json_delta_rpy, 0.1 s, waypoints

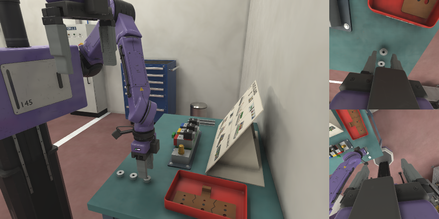R 478 -105 424, 0 0 -100, 0 -100 0, 94. L 455 85 49, 0 0 -100, 18 -98 0, 42. Base. Camera 773 -366 468, -44 82 -35, 88 47 -2

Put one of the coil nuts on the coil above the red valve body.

{"right": {"position": {"x": -1.3, "y": -1.0, "z": 0.5}}, "left": {"position": {"x": -0.2, "y": 0.9, "z": -26.4}, "rotation": {"roll": 0.1, "pitch": -0.1, "yaw": 0.1}}, "base": {"forward": 0.3, "left": -0.1, "turn_left": 0.0}}
